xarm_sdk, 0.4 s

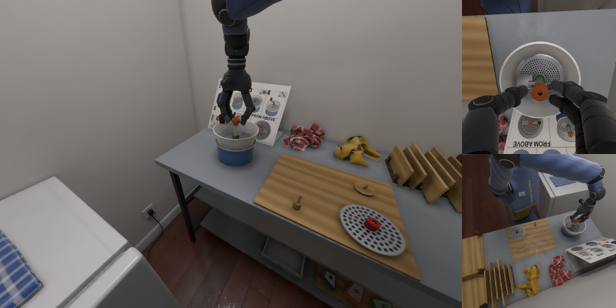R 713 154 188, 1 -1 -100, 36 93 0, 40, tips 0 -32 177, 15 31 178, -15 30 178. Base. Head 15 35. Camera 141 21 428, 79 21 -58, 26 -97 0
arm.set_servo_cartesian([712.7, 153.6, 188.3, -179.8, 0.9, 158.9])
arm.set_gripper_position(225)
arm.move_thumb(0.0, -32.2, 176.6)
arm.move_index(15.2, 30.6, 177.9)
arm.move_middle(-15.2, 30.5, 178.1)
base.move(0.0, 0.0, 0.0)
head.move(15.0, 35.1)

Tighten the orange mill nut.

arm.set_servo_cartesian([714.4, 152.7, 189.9, -180.0, 1.0, 203.2])
arm.set_gripper_position(223)
arm.move_thumb(0.0, -31.8, 176.6)
arm.move_index(15.2, 30.7, 177.9)
arm.move_middle(-15.2, 30.7, 178.1)
base.move(0.0, 0.1, 0.0)
